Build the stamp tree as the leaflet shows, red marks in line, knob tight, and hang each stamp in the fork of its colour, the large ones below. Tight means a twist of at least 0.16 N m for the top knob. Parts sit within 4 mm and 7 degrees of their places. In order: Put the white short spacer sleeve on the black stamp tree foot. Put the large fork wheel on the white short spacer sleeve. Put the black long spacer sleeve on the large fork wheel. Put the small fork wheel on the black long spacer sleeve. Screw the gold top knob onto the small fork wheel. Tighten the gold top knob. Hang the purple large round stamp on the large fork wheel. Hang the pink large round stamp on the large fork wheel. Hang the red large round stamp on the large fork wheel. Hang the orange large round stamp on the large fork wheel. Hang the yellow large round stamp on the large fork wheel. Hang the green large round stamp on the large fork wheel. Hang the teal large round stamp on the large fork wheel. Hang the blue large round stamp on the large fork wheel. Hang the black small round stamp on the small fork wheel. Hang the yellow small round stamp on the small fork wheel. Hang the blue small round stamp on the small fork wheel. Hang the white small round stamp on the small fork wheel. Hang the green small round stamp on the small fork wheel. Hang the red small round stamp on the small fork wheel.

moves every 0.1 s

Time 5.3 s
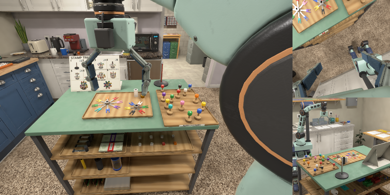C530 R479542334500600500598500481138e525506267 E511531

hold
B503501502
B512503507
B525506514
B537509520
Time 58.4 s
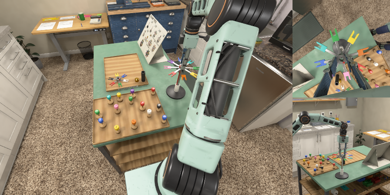C549 R553612412500600500493500400033e545522326 E485550

R499504500
R500504500
R500504499
R500503499
R500504500
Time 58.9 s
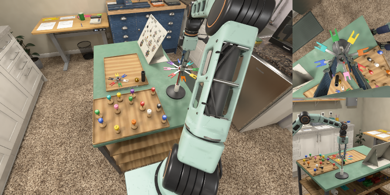C549 R553614411500600500493500400033e545522327 E485550

R501504501
R501505501
R500504501
R499504500
R499503500
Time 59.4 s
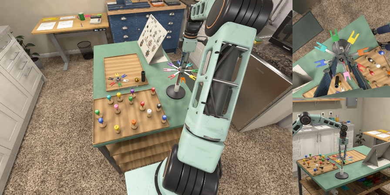C549 R553617412500600500493500400033e545523328 E485550

R499504500
R499504500
R499504500
R499504500
R499504500
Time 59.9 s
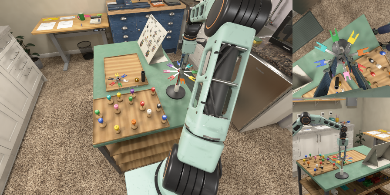C549 R553619412501600500493500400033e545523328 E485550

R499504500
R499504500
R499505500
R499505500
hold
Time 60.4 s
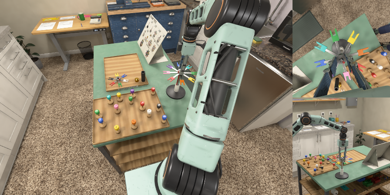C549 R553621412501600500493500400033e545524329 E485550

R499501500
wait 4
R499501500
R499503500
R499505500
R499505500
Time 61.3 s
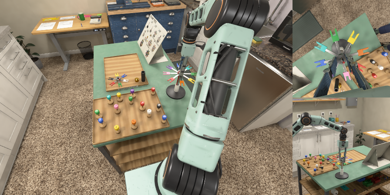C549 R553623412501600500493500400033e545524329 E485550

R499505500
R499505500
R499505499
R500505499
R500505499
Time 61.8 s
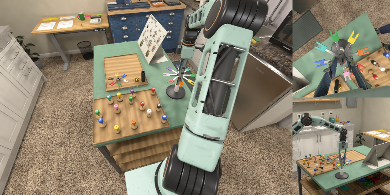C549 R553626412501600500493500400033e545525330 E485550

R500505500
R500505500
R500505500
R500505499
R500505499
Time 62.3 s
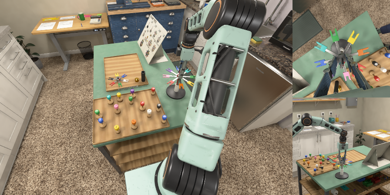C549 R553629412501600500493500400033e546526330 E485550

R500505499
R500505500
R500504500
R500504500
R500505500
